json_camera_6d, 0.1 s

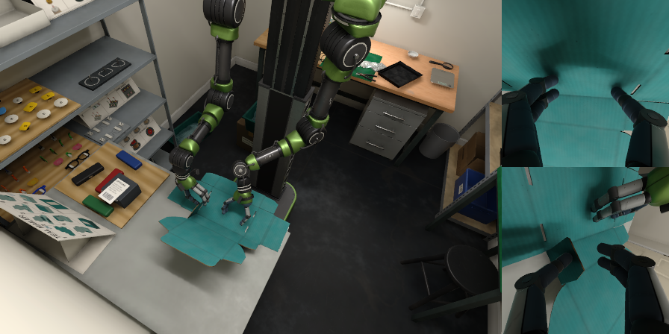R -220 155 1221, 49 79 37, 77 -19 -61, 37, tips 0 -29 146, 12 25 147, -12 26 147. L -79 228 1267, -40 81 43, 81 53 -25, 78, tips 0 48 146, 12 -47 146, -12 -47 147. Base. Camera 1979, 6 -59 -80
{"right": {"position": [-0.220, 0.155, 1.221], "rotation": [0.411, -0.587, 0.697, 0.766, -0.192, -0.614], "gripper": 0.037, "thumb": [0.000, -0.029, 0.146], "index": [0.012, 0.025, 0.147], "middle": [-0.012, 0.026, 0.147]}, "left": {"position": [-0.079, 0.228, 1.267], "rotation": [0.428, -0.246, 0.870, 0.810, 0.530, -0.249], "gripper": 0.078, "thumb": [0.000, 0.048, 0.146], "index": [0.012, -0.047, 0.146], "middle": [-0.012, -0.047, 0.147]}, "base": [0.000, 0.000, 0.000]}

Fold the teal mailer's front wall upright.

{"right": {"position": [-0.231, 0.134, 1.212], "rotation": [0.408, -0.584, 0.702, 0.759, -0.210, -0.616], "gripper": 0.035, "thumb": [0.000, -0.027, 0.145], "index": [0.012, 0.026, 0.147], "middle": [-0.012, 0.025, 0.147]}, "left": {"position": [-0.078, 0.232, 1.281], "rotation": [0.409, -0.285, 0.867, 0.809, 0.552, -0.201], "gripper": 0.063, "thumb": [0.000, 0.039, 0.146], "index": [0.012, -0.047, 0.146], "middle": [-0.012, -0.047, 0.147]}, "base": [0.000, 0.000, 0.000]}
